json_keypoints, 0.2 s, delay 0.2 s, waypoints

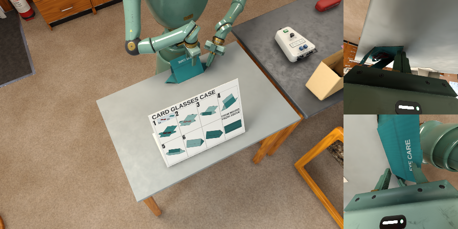R 364 -100 93, 0 0 -100, -100 -1 0, 56. L 386 2 17, 34 -59 -73, 87 50 0, 0. Base. Camera 1178 -553 1201, -45 17 -88, 45 89 -6
{"right": {"points": [364.2, -100.2, 212.7, 401.9, -99.8, 92.6, 326.2, -100.6, 92.7]}, "left": {"points": [345.3, 72.9, 104.6, 395.1, 7.3, 16.8, 377.6, -2.8, 16.8]}, "base": [0.0, 0.0, 0.000]}

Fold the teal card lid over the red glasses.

{"right": {"points": [363.8, -99.8, 210.4, 402.0, -99.4, 90.5, 326.2, -100.3, 90.3]}, "left": {"points": [345.8, 72.0, 99.8, 394.7, 7.6, 10.6, 377.4, -2.4, 10.6]}, "base": [0.2, 0.0, 0.000]}
